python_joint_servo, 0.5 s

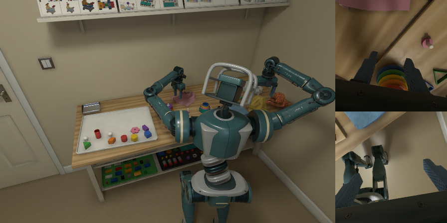R joints 0 122 38 115 -44 105 -137, 285 -303 289, 0 0 -100, 0 -100 0, 110. L joints 100 36 -86 78 -84 102 -8, 535 208 133, 0 0 -100, -77 -63 0, 48. Torso joints 256. Base. Camera -743 277 909, 81 1 -59, 0 -100 -1
right.servo_j([0.004, 2.124, 0.669, 2.001, -0.760, 1.836, -2.399])
right.gripper.move(0.110)
left.servo_j([1.747, 0.630, -1.494, 1.368, -1.462, 1.773, -0.131])
left.gripper.move(0.048)
torso.move(0.256)
base.move(0.000, 0.000, 0.000)

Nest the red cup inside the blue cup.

left.servo_j([1.749, 0.818, -1.490, 1.329, -1.499, 1.803, -0.359])
